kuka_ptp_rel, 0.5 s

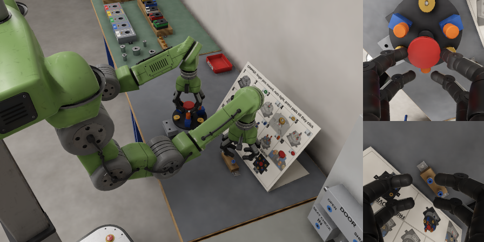R joints 10 10 44 60 119 150 -16, 554 -284 126, 0 0 -100, -56 83 0, 26, tips 19 -21 131, 18 21 131, -18 21 131, -18 -21 131. L joints -22 18 53 38 127 141 -83, 560 -5 156, -3 -2 -100, 63 -78 0, 41, tips 19 29 147, 18 -28 147, -18 -19 145, -18 19 145. Torso joints 801. Base. Camera -75 -721 1012, 46 55 -70, 76 -65 -1

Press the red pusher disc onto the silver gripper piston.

R: PTP_REL {A1 0.01, A2 -0.13, A3 0.11, A4 0.07, A5 -0.06, A6 0.07, A7 -0.07}
R: GRIP(26.2)
L: PTP_REL {A1 0.43, A2 1.38, A3 -4.89, A4 1.05, A5 3.58, A6 -4.31, A7 2.75}
L: GRIP(26.8)
L: SET_thumb({thumb_x 0.0, thumb_y 3.2, thumb_z 0.2})
L: SET_index({index_x 0.0, index_y -4.0, index_z 1.0})
L: SET_middle({middle_x 0.0, middle_y -3.7, middle_z 0.4})
L: SET_ring({ring_x 0.0, ring_y 3.5, ring_z 0.4})
